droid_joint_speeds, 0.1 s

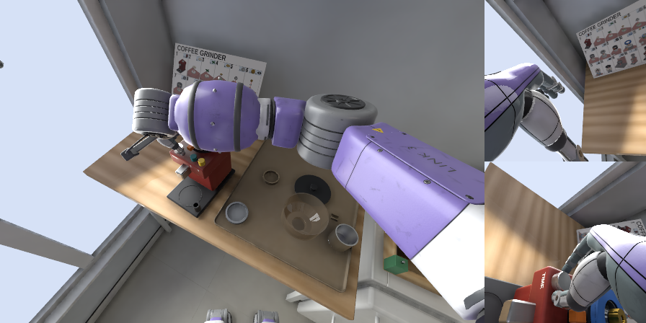R joints 81 -6 -89 82 37 -75 47, 444 195 186, 17 -20 -97, 77 64 0, 18, tips 14 23 124, 15 68 125, 7 45 63, -10 42 56. L joints 81 102 -50 113 93 -70 14, 353 449 425, 11 0 -99, -99 0 -11, 96, tips 15 12 123, 21 -106 124, 4 -106 125, -13 -107 122. Torso joints 542. Base. Head 1 51. Camera 76 2 580, 63 1 -78, 2 -100 0

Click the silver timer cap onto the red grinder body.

[0.16, 0.01, 0.17, 0.10, 0.16, -0.18, -0.07, 0.77, 0.000, 0.000, 0.000, 0.000, 0.000, 0.000, 0.000, -0.005, 0.020, 0.000, -0.005, 0.020, 0.00, 0.00, 0.00, 0.00, 0.00, 0.00, 0.00, 0.00, 0.000, 0.000, 0.000, 0.000, 0.000, 0.000, 0.000, 0.000, 0.000, 0.000, 0.000, 0.000, 0.000, 0.000, 0.000, 0.00, 0.00, 0.00]
